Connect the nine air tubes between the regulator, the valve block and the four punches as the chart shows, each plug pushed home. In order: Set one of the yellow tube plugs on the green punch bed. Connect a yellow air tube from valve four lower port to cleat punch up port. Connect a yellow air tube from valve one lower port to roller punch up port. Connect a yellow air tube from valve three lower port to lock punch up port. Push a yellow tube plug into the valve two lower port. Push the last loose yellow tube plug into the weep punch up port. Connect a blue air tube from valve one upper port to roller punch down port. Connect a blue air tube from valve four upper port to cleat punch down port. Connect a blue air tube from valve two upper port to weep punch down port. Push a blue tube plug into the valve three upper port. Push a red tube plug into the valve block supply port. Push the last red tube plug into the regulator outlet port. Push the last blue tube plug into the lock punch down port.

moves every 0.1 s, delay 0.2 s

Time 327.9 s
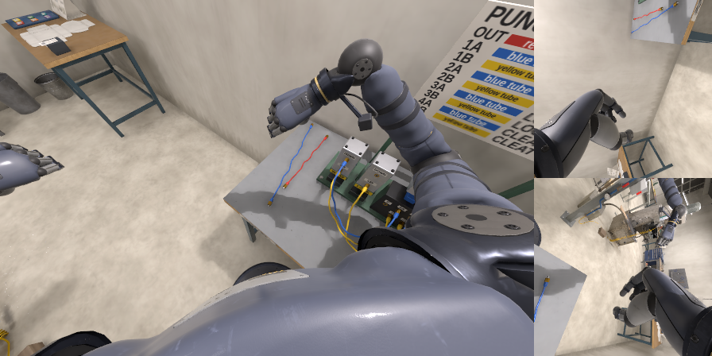C559 R508587338472587541417500444012t515528624i515566625m507544575r490540566l479539560e600588309 L379583300456571555422500437015t515474624i515433625m506457574r490460566l479461560e371561183

hold
B506500500
B519500500
B531500500
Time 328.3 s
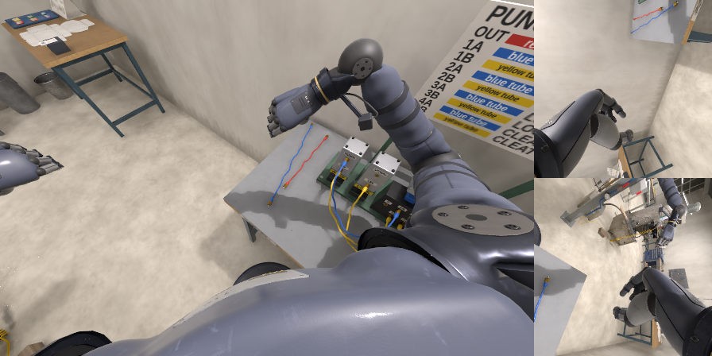C559 R508587338472587541417500444012t515528624i515566625m507544575r490540566l479539560e600588309 L379583300456571555422500437015t515474624i515433625m506457574r490460566l479461560e371561183

B534500500
B525500500
B511500499
B501500495
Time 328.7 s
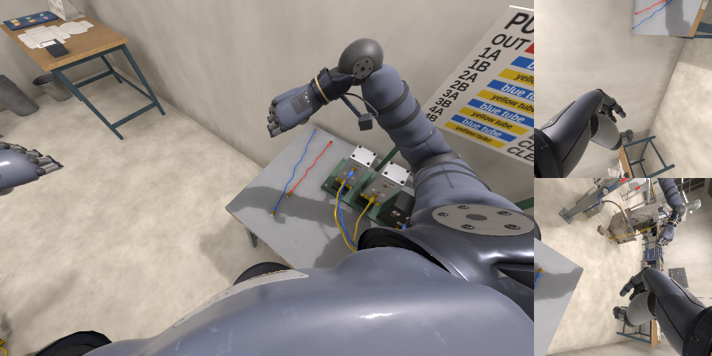C559 R508587338472587541417500444012t515528624i515566625m507544575r490540566l479539560e600588309 L379583300456571555422500437015t515474624i515433625m506457574r490460566l479461560e372561183

B499500488
B499500479
R501500502 B499500471
B500500463
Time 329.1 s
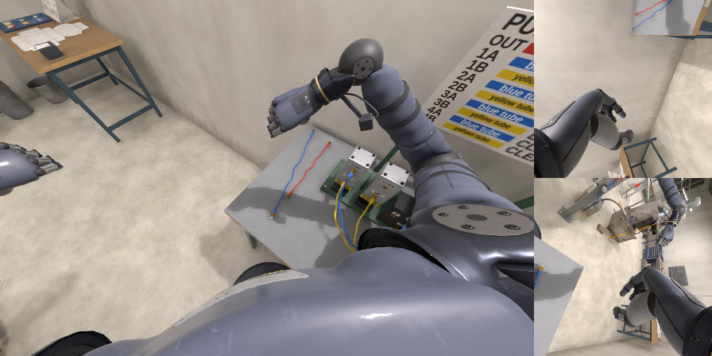C558 R508587338472587542417500444012t515528624i515566625m507544575r490540566l479539560e599588312 L379582301456570555422501437015t515474624i515433625m506457574r490460566l479461560e371561184

R499503506 L499502507 B501500457
B500500451
L503497496 B500500445
R503498496 B500500438
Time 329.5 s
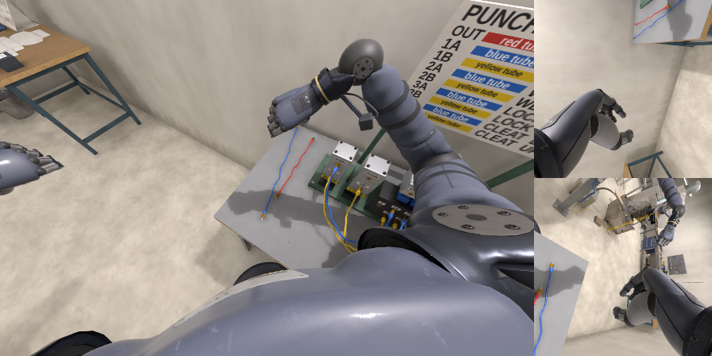C559 R509588337473587541417500444012t515528624i515566625m507544575r490540566l479539560e600588309 L379583300456571555422500437015t515474624i515433625m506457574r490460566l479461560e373560179

B500500433
B500500429
B500500426
L501500500 B500500423
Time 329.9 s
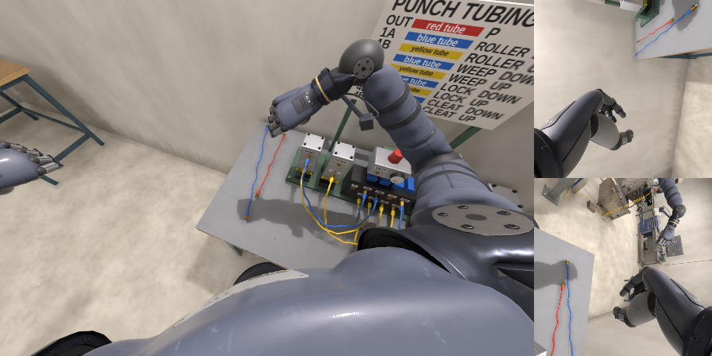C559 R509587338472587541417500444012t515528624i515566625m507544575r490540566l479539560e598588312 L379582301456571555422500437015t515474624i515433625m506457574r490460566l479461560e372560180

R502499498 B500500420
B500500419
B500500418
B500500417
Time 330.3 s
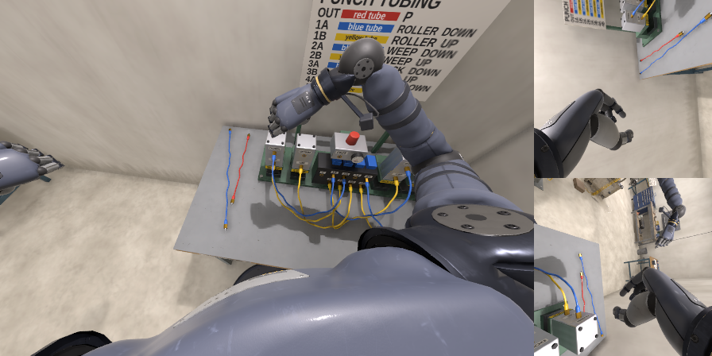C559 R509587338472587541417500444012t515528624i515566625m507544575r490540566l479539560e598588312 L379583301456571555422500437015t515474624i515433625m506457574r490460566l479461560e372560180

B500500418
B500500420
B500500422
B500500424
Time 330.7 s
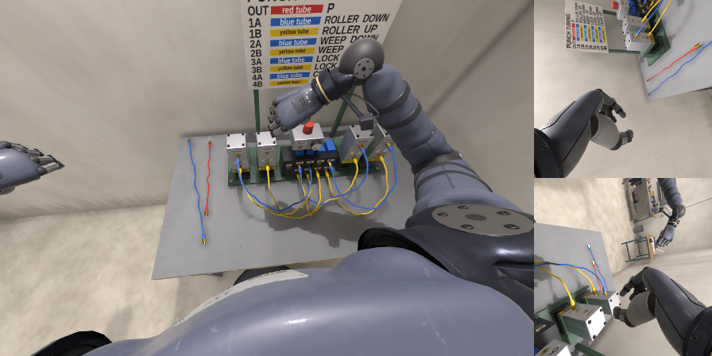C559 R509587338472587541417500444012t515528624i515566625m507544575r490540566l479539560e598588312 L379583301456571555422500437015t515474624i515433625m506457574r490460566l479461560e373560179

B500500428
B500500433
B500500439
B500500444
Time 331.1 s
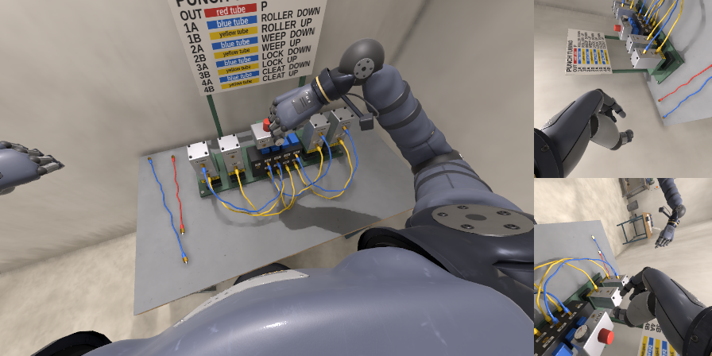C559 R509587338472587541417500444012t515528624i515566625m507544575r490540566l479539560e598588311 L379583301456571555422500437015t515474624i515433625m506457574r490460566l479461560e372560180

B500500450
B500500456
L499500499 B500500463
R499500499 B500500470
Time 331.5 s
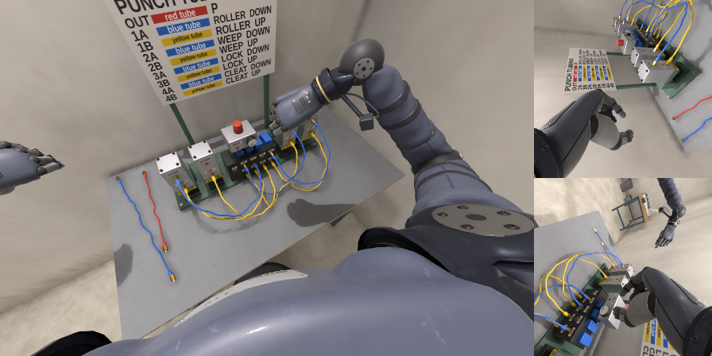C559 R509587338472587541417500444012t515528624i515566625m507544575r490540566l479539560e599588311 L379583301456571555422500437015t515474624i515433625m506457574r490460566l479461560e372560181

B500500478
R499499500 B500500486
R498499500 L499500499 B500500494
hold
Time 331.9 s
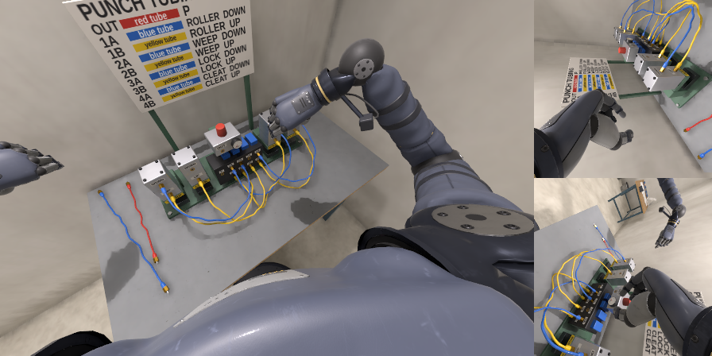C559 R509587338472587541417500444012t515528624i515566625m507544575r490540566l479539560e600588310 L379583300456571555422500437015t515474624i515433625m506457574r490460566l479461560e371560183

hold
hold
hold
hold
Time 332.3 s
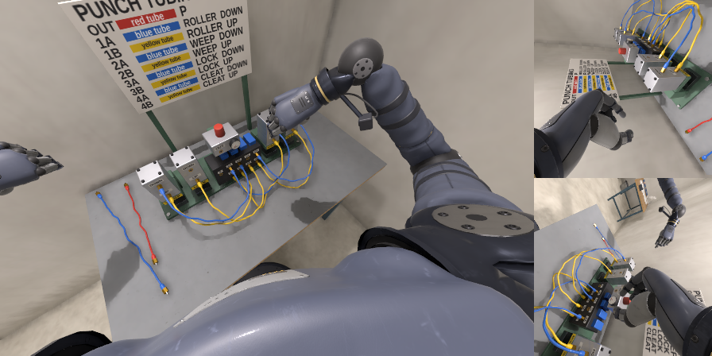C559 R508587338473587541417500444012t515528624i515566625m507544575r490540566l479539560e600588309 L379583300456571555422500437015t515474624i515433625m506457574r490460566l479461560e372561183

R502500503501500501500 L495503502
R503500507502499501500 L490508504500499500500
R505500511503499502500 L485512507501498501500
R506501513504499503500 L480515511501498501500
R508502515504498504500 L476517513501497501500
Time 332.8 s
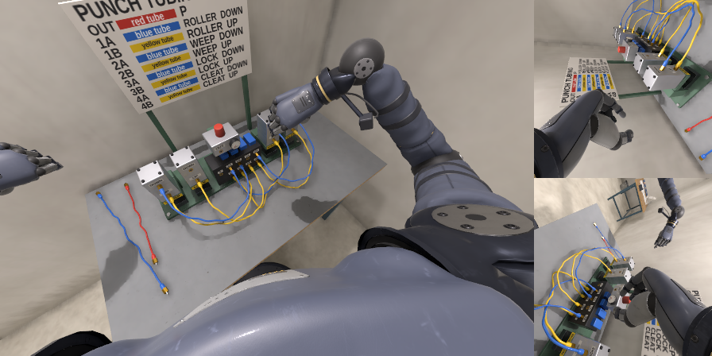C559 R509587339471586542417500444012t515528624i515566625m507544575r490540566l479539560e601588309 L377584301455571554423500436015t515474624i515433625m506457574r490460566l479461560e371560184

R509502517505498504500 L474517513501497501500
R509502517505498504500 L473518513501497501500
R509502516505498504500 L472519513501497501500
R508502517506498504500 L471520513501497501500
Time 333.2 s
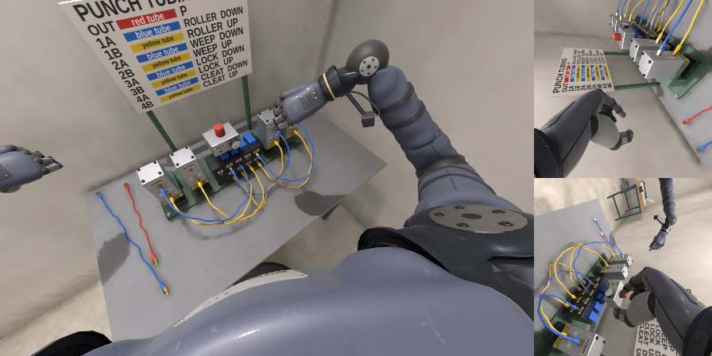C559 R512588346466581547419499442012t515528624i515566625m507544575r490540566l479539560e603589306 L366591306452570554425500433015t515474624i515433625m506457574r490460566l479461560e369557187

R507502518506498504500 L470520513501497501500
R506502518505498504500 L471520513501498502500
R507502518505498504500 L473520513501498502500
R508502517505498504500 L474521513501497501500
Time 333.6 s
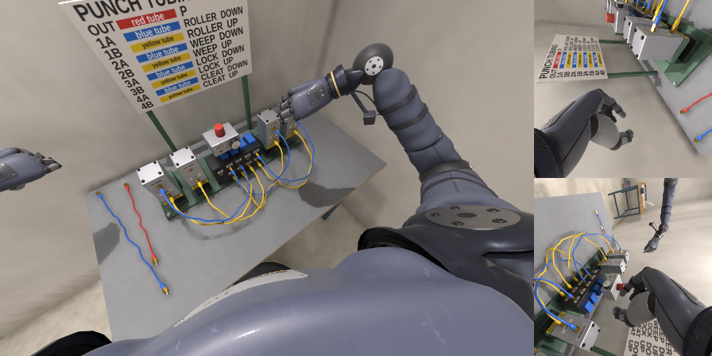C559 R515588354459575552421499439012t515528624i515566625m507544575r490540566l479539560e605590304 L353600312449568552428500430015t515474624i515433625m506457574r490460566l479461560e367553194

R510502517505498504500e500502498 L474523514e495498524
R510503517505498504500e499505497 L475524514501499501500
R509503518506498504500 L476526514501499501500
R508503518506498504500 L475524515501498501500
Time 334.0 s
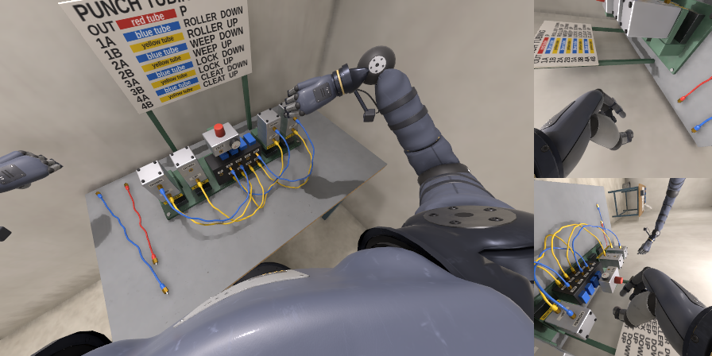C559 R518589361453568556423499436012t515528624i515566625m507544575r490540566l479539560e605592302 L341609318446567551431500428015t515474624i515433625m506457574r490460566l479461560e364550204

R508502517505498504500 L476525514501498501500
R508502517505498504500 L477524513e501524522
R508502517505498504500 L477524512501499501500e503528520
R507501516505498503500 L478523511e505528520
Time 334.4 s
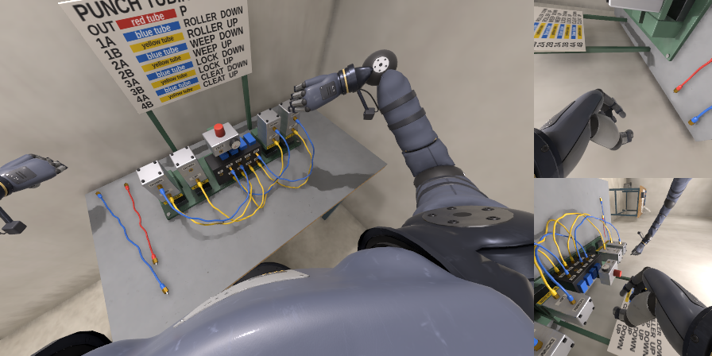C559 R522590369447560559425499434012t515528624i515566625m507544575r490540566l479539560e603594302 L330620324445566551432500426015t515474624i515433625m506457574r490460566l479461560e363555215

R506501515504499503500 L481520511501499501500e506526520
R505501511503499503500 L485516508e506522516
R504501508503499502500 L490511505e505516512
R503500504 L495505502e503508506
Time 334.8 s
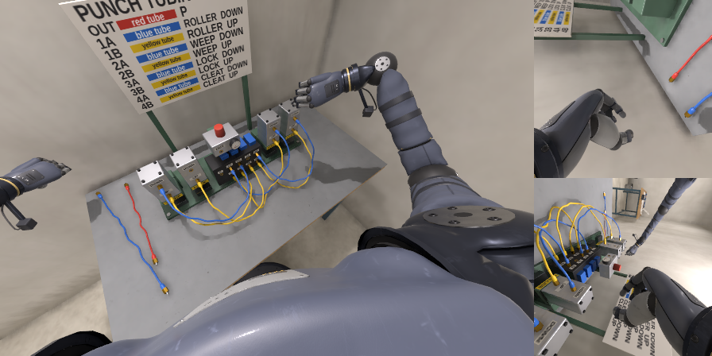C559 R525590376442553562427500432012t515528624i515566625m507544575r490540566l479539560e601596303 L322630329444565551433500426015t515474624i515433625m506457574r490460566l479461560e365567224

Le501503502
hold
hold
hold
